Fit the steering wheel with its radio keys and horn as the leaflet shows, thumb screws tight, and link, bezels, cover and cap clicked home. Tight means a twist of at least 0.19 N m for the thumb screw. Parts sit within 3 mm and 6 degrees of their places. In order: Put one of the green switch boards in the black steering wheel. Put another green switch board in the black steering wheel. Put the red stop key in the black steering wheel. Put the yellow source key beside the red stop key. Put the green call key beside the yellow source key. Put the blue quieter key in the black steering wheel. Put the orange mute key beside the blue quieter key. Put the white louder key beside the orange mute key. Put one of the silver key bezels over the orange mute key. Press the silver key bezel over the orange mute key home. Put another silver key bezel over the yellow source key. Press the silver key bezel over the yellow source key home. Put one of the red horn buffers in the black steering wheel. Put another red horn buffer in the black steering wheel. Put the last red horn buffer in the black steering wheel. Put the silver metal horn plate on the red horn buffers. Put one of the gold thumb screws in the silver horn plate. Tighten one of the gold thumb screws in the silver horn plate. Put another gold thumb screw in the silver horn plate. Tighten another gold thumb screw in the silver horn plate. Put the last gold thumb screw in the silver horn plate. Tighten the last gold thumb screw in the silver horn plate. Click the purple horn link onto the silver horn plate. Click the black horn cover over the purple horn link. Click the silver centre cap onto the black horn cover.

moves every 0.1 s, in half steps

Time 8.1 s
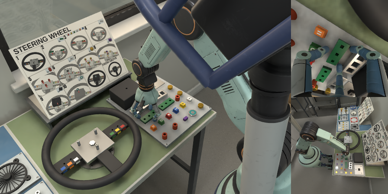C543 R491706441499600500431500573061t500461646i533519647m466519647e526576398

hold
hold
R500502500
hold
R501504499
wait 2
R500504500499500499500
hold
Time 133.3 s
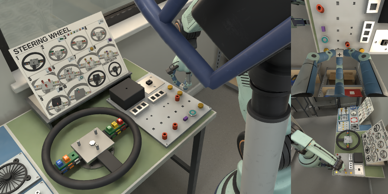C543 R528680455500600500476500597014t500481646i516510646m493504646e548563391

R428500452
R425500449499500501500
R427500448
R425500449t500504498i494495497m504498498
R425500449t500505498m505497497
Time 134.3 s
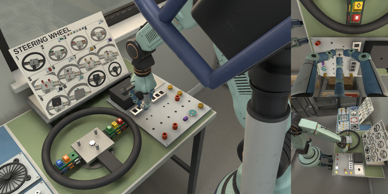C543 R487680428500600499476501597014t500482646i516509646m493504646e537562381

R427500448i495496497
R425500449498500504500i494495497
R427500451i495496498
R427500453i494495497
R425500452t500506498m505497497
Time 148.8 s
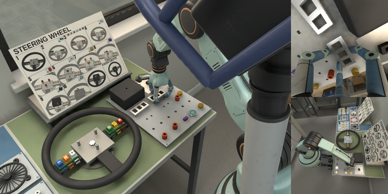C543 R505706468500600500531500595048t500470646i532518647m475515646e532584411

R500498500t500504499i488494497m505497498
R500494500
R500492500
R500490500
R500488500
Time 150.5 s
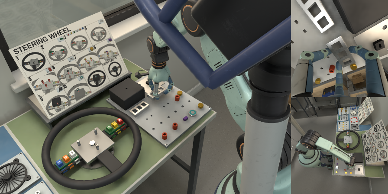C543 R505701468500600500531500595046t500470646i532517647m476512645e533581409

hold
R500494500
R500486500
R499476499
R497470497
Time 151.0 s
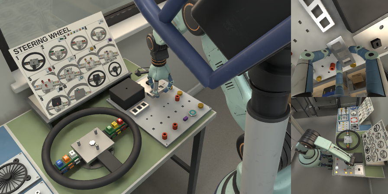C543 R504697468500600500531500595046t500470646i532517647m477513645e534580407

R496460496
R495450494
R493440493
R490436490t500504499i488494497m504499498
R478446477500498500500
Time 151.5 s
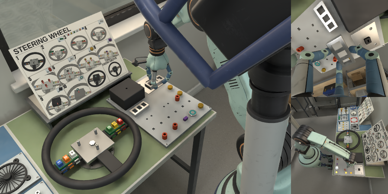C543 R502682465500600500531500595046t500470646i532518647m476512645e536573401

R465462462
R452480449
R444494440
R440500433i490492497m505501499
R440500436
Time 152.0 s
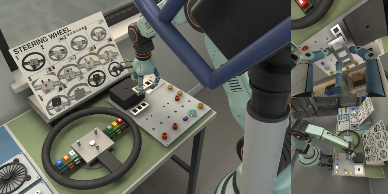C543 R488678450500600500530500595046t500470646i531518647m476512645e533569392

R442500434501498501500
R443500436
R442498434
R439500434
R440500436i490492497m505502499
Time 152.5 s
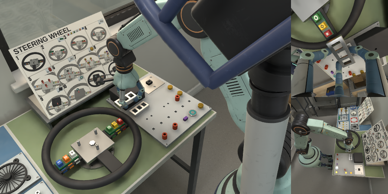C543 R472678432500600501529499596046t500470646i531518647m476512645e528568385

R440500436499498501500
R440500436
R440500433
R440500433
R442500434500498503500
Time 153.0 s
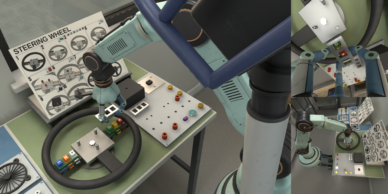C543 R457678416500600501529499596046t500470646i532518647m476512645e522569379

R440500436
R439498434
R439498434i490492497m505503500
R439500437
R440500438501498501500
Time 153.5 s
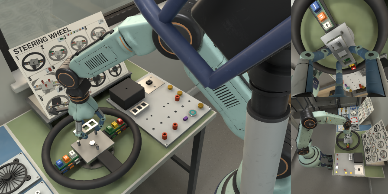C543 R439678397499600502528499596046t500470646i532517647m477512646e514572374

R443500436
R443500433i488494497m504499498
R444502437
R455512452
R466522463
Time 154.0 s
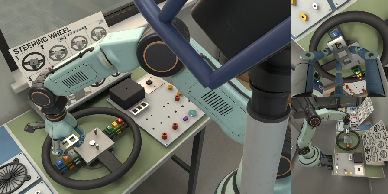C543 R425680381499600502527498596045t500470646i531518647m476511645e505579368

R481532480
R492538491
R497536497i490493497m505501499
R499530499
R499518499
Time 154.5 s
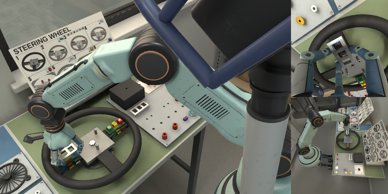C543 R423688379498600502527499596045t500470646i531518647m476511645e500583367

R500510500
hold
Ri491492497m505502499
hold
hold
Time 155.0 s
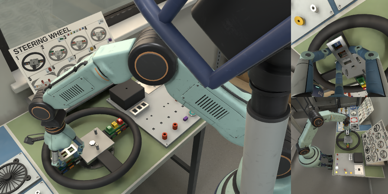C543 R423689379498600502527499596045t500470646i532517647m476512645e500584367

hold
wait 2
R500502500503498503500
R499502501504498504500
R499504501
R500504500
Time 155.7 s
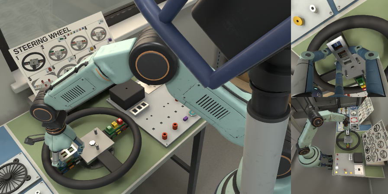C543 R423689379496600504526497596045t500470646i532517647m476512645e500583367

R500506500
R500506500m505503500
hold
R501504501
R500506500
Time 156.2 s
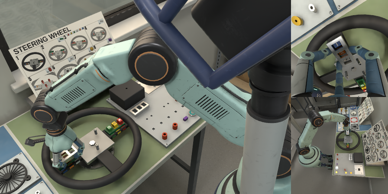C543 R423691379496600504526497596046t500470646i532517647m477513646e500584367

R500506500i488494497m503499498
R500506500
R500506500
hold
hold
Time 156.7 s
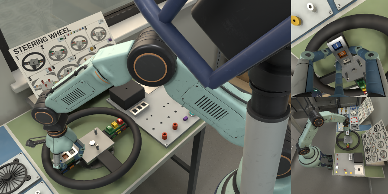C543 R423692379496600504526497597045t500470646i531518647m476511645e499584367

Ri490493497m505501499
hold
hold
hold
Ri491492497m505502499
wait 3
R500502500501498501500
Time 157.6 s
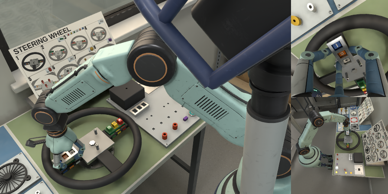C543 R423692379496600504526497597045t500470646i532518647m476512645e499584367

R499504499
R499504499
R500504500
R500504500
R500504500
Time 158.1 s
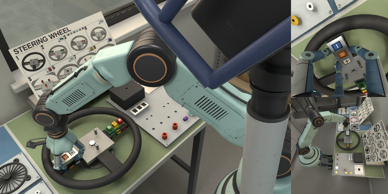C543 R423693379496600504525497597045t500470646i532518647m476512645e499585367

Rt500504499m505503500
R500504500
R500504500
R500504500
R500504500
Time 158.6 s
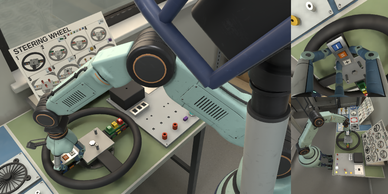C543 R423694379495600504525497597045t500471645i532518647m476512646e499585367

R500504500
hold
hold
R500502500
hold
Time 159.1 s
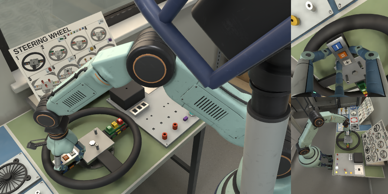C543 R423695379495600504525497597045t500471645i532518647m476513646e499585367

hold
hold
R500504500t500505499i488490496m508500498
Ri487490495m508500497
R500506500t500505498
R499506501
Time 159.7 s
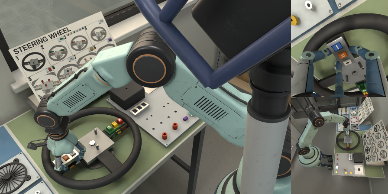C543 R423695379495600504525497597044t500472645i532518647m477512645e498585367

R499506501i487490496
R499508499
R499510499
hold
hold
hold
Rm508502498
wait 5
R499504501
R500502500
R499502499
Ri486491496m508503498
hold
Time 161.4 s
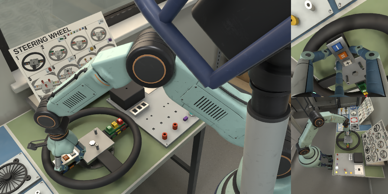C543 R423695379495600504525497597044t500472645i532518647m477512645e498585367

hold
Rt500502500i493495498m504501499
Rt500499500i500499500m500499500
Rt500498500i502501500m498501500
Rt500496500i503502500m496502500
R499500501t500491501i505503500m490507501
Rt500489501m490507501
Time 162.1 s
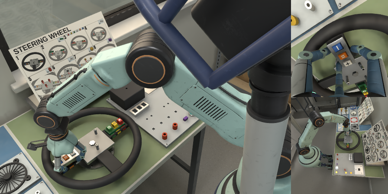C543 R423696379496600504525497597057t500466645i537521647m471515645e498585367

Rt500492501i501501500
Ri497499500m496503501
Rt500499501
hold
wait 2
R500498500
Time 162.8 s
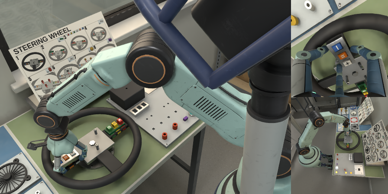C543 R423696379496600504525497597064t500460647i535520647m465520647e498585367

R500494500
R500488500
R500486500
R500486500
R499486499
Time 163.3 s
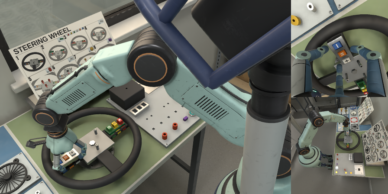C543 R423693379495600504525497597064t500460647i535520647m465520647e499584367

R496488498497500497500
R493488498496500496500
R492490497496500496500
R492490497495502494500
R493494498
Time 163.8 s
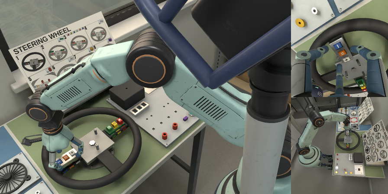C543 R422689378499600501526499597064t500460647i535520647m465520647e498586367

R494498500
R499500499499500499500
hold
hold
Rt500506500i495497500m505497500
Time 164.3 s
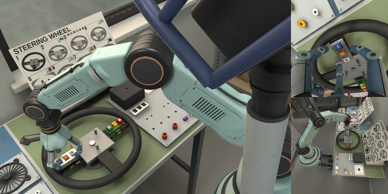C543 R421689378500600500526500597064t500460647i535520647m465520647e497587367

Rt500512500i489494500m511494500
Rt500512500i489494500
Rt500504499i495497499m505498499
Rt500512496i485491494m515491494
Rt500505499i494496498m506497498
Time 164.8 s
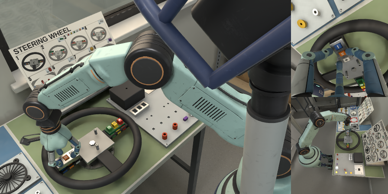C543 R421689378500600500526500597030t500476645i519511644m480511644e497587367

Rt500513496i485491494m515491494
Rt500496502i504503503m495503503
Ri507504503
hold
hold
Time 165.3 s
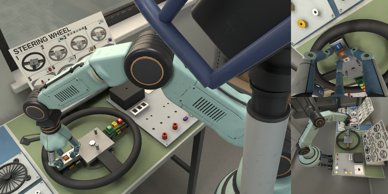C543 R421689378500600500526500597035t500474646i522513646m478513646e497587367

hold
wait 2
R499502501
R499504501
R499506501
R501506501
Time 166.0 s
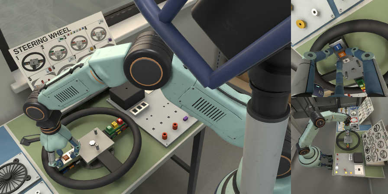C543 R421690378500600500526500597036t500474646i523513646m478513646e497587367

R501506501
R501504501
R501506501
R501506501
R501504501
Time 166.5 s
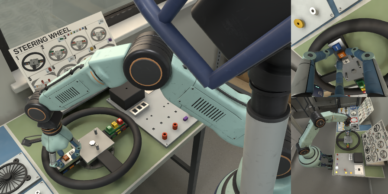C543 R421691379500600500526500597036t500474646i523513646m477513646e497587367

R500504500
R500506500
hold
R501506499
Ri500501501m499501501
hold
Ri500501501
Rm498501501
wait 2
R500508500
R500512500
R501514499m498501501
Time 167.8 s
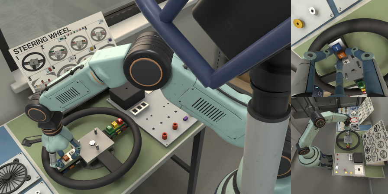C543 R421692379500600500526500597036t500474646i523513646m477513646e497588367

R501516499
Rm497501501
hold
hold
Rt500499501i501501501m497501502
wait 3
R501512499
R500508500
R500502500m496501502
R501498499
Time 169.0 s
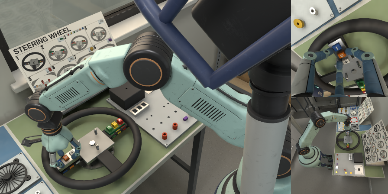C543 R421692379500600500526500597037t500474647i523513647m477513647e497588367

R501498499
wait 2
Rt500491500i508504500m490506500
Rm489506499
Rm489506498
Ri503502499m496503498
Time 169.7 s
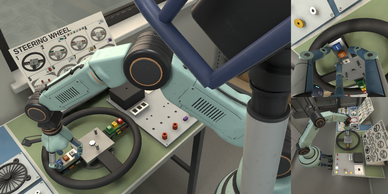C543 R421691379500600500526500597057t500465647i530517647m466519647e497587367

Rm502500499
Rm504498500
R503500503t500496499i504502500m500500501
R507500504
R510500505
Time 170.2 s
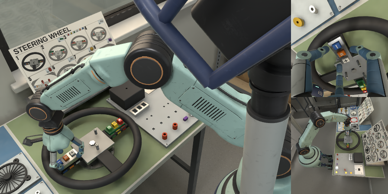C543 R422691379500600500526500597063t500461646i534519646m466520647e497587368

R510502502t500499500i501501500
R507506502
R503510500
R500512500
R499512499
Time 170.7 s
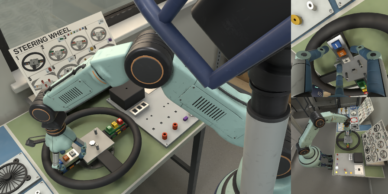C543 R423693379500600500526500597064t500460646i534520646m465520647e498587368

R500510500
R500508500
R500506500
hold
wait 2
Rt500504500i496497500m505497499
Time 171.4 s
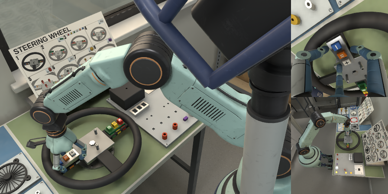C543 R423695379500600500526500597064t500460646i534520646m465520647e497588368

hold
Rt500504500m505497500
Rt500504500i500501500m504498500
Rt500504500i500501500m504498500
Rt500504500m505498500
Rt500499500m505498500
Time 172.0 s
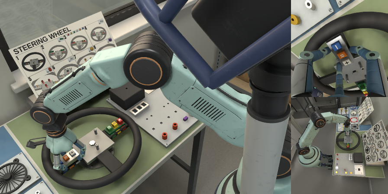C543 R423695379500600500526500597052t500467646i533519647m472516647e497587368

Rm505498500
Rm505497500
Rm506497499
Rm506497499
Rm507498499
Rm507498499
Rm507498499
Rm507498499
Rm508498499
Rm508498499
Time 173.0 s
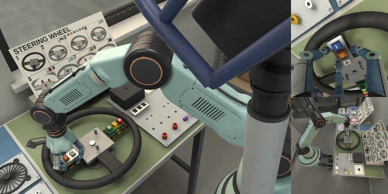C543 R424695379500600500526500597050t500465646i533519647m476511648e497587368

Rm509498499
Rm509498498
Rm510497498
Rm510497498
hold
Rm511498498
Rm511498498
Rm511498498
Ri500499500m512497497
Rm513497497
Rm513497497
Ri499500500m513497497
Rm514497497
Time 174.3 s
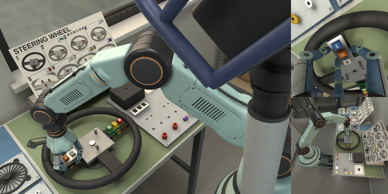C543 R424695379501600500526500596046t500465646i534519647m481506650e497587368

Rm514497497
Rm515497496
Rt500502500i496498499m514498495
Rt500506499i491495498m518496492
Rt500507498i490494497m519495490
Rt500506498i489494497m520495491
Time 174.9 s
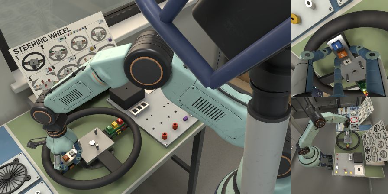C543 R424695379501600500526500597041t500470646i533518647m483502650e497587368

Rt500504499
R496498501m519498493
R496496501
hold
R496494501m519499492
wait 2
Rm519500493
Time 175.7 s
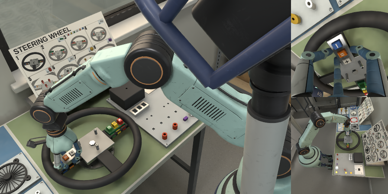C543 R424694379501600500526500597038t500472645i533519647m485500649e497587368

Rm518501493
hold
R497500500m519501493
hold
Rm519502493
Rt500501500
hold
Ri491495498m514499495
Ri497498500m506501499
Rt500499500i501500500m499500500
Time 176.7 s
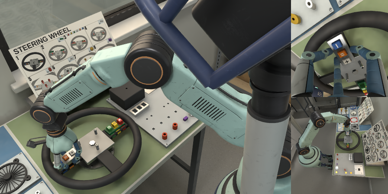C543 R424694379500600500526500597039t500472645i534519647m484501649e497587368

Rt500497500i503501500m498502500
Rt500495500i504502500m496503499
Rt500485500i510506499m483514497
Rt500483501i506504500m475520496
Rt500489501i502502500m479521496
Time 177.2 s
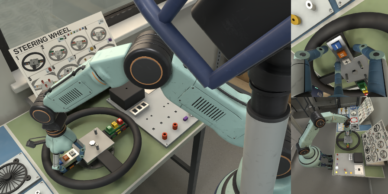C543 R423694379500600500526500597070t500456646i542524647m466514647e497587368

Rt500500501i496498500m492510499
Rt500505500i493496500m502503500
Ri494497500m505499501
hold
Rt500501500m502499501
hold
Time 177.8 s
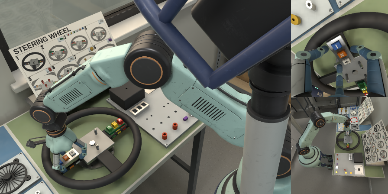C543 R423694379500600500526500597065t500460646i535520647m465520646e497587368

R499502501
hold
R497504500
hold
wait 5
Rt500505500i496497500m505497500
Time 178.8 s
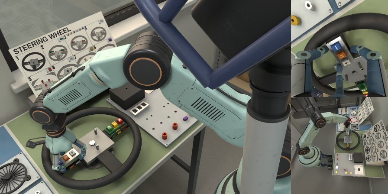C543 R423695380500600500526500597064t500460646i535520647m465520647e497588368

hold
Ri496497500
Rt500501500
Rt500504499i494497498m506497498
Rt500506498i491495497m509495497
hold
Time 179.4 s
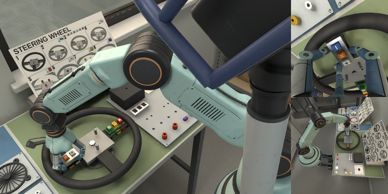C543 R423695379500600500526500597052t500466646i531517646m471515646e497588368

Rt500506499i491495498m508497498
Rm506499499
Ri491495498
hold
Rt500501499i493496498m503501499
Rt500499500i495497499m501502500
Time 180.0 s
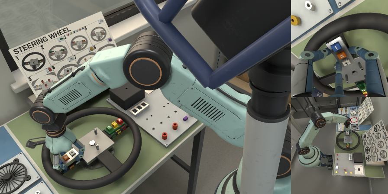C543 R423695380500600500526500597046t500470645i530517646m475512645e497588368

Ri496498499m500503500
Ri494497499m502502500
Rt500502500i492496498m504500499
Rt500503500i492495498m505500499
Rt500505499i490495497m506499499
Rt500503499i492495498m505500499
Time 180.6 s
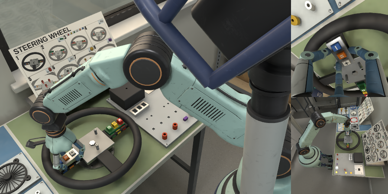C543 R423695380500600500526500597046t500470646i530517646m475512645e497588368

Rt500501500i493496499m503501500
Ri495497499m501502500
Rt500499500i496498499m500502500
Rt500499500i497498499m500503500
Rm499503500
R500498500i498499500m499503501
R500496500i497498499m501501500
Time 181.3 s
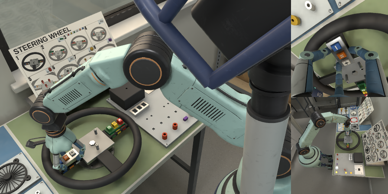C543 R423695380500600500526500597049t500468646i530518647m472514646e497588368

R500494500t500502500i495497499m504499500
R501492499i494497499m505498499
R501492499
R500492500i495498499m502500500
R500490500t500501500i496498499m501501500
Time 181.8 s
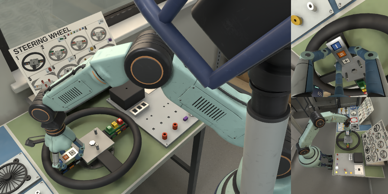C543 R423693379500600500526500597048t500469646i530517647m473513646e497587368

R500490500t500499500i497499499m500501500
R500492500
R500494500m500501500
R500496500i498499499m500502500
Ri498499500
